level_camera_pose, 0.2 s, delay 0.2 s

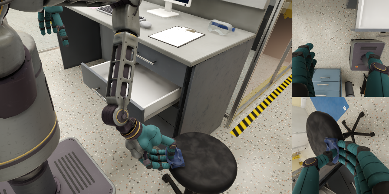R 130 757 558, 61 79 9, -78 62 -10, 2, tips 0 -26 230, 37 1 233, 0 4 234, -37 3 233. L -507 444 1163, 0 100 0, 67 0 -74, 202, tips 0 120 232, 37 -117 234, 0 -117 234, -37 -117 234. Camera 1324, 3 60 80, 100 -6 0
R533689389561579509422562490002t500500500i500500500m500500500r500500500 L373611541500600500567500426202t500500500i500500500m500500500r500500500

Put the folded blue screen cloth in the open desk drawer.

R532688389561579509422562490000t500504499m500496499r500498499
